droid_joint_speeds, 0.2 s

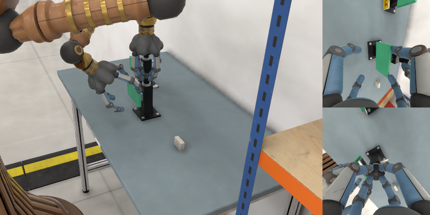R joints 33 104 -104 114 97 -71 152, 596 -71 183, 0 0 -100, 28 -96 0, 25, tips 0 -22 179, 22 -1 179, 0 22 178, -22 0 179. L joints 2 96 -120 134 43 -96 4, 497 -72 123, 68 0 -74, 52 71 48, 121, tips 0 70 179, 70 0 179, 0 -70 179, -70 0 179. Torso joints 380. Base. Camera 45 -1270 826, 39 76 -52, 89 -45 2

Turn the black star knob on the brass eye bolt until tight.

[0.01, 0.00, 0.00, 0.00, 0.02, 0.00, 0.02, 0.86, 0.000, -0.027, 0.013, 0.029, 0.002, 0.013, 0.005, 0.027, 0.013, -0.037, 0.005, 0.016, 0.00, 0.00, 0.00, 0.00, 0.00, 0.00, 0.00, 0.39, 0.000, 0.000, 0.000, 0.000, 0.000, 0.000, 0.000, 0.000, 0.000, 0.000, 0.000, 0.000, 0.000, 0.000, 0.000, 0.00]
